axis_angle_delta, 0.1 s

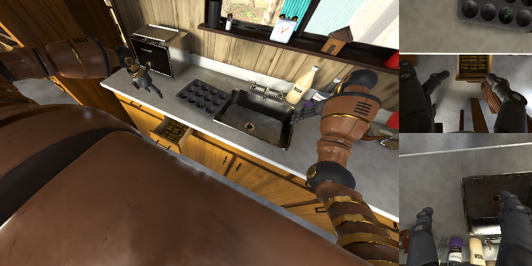R 699 -237 367, 0 0 -100, 0 100 0, 126, tips 0 -75 145, 23 74 147, 0 74 147, -23 74 147. L 504 541 380, 30 -2 -95, -7 -100 -1, 72, tips 0 51 145, 23 -99 132, 0 -39 147, -23 -99 132. Camera 113 33 880, 48 27 -84, 49 -87 0

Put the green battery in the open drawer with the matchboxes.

right position: -0.1 0.1 0.1; rotation: -0.78 -0.59 -0.19 0.1
left position: -0.1 0.1 0.0; rotation: 0.78 -0.25 0.58 0.1; gripper: 5.4; thumb: 0.0 -0.9 0.0; index: 0.0 -0.3 -0.3; middle: 0.0 1.2 0.0; ring: 0.0 -0.3 -0.3
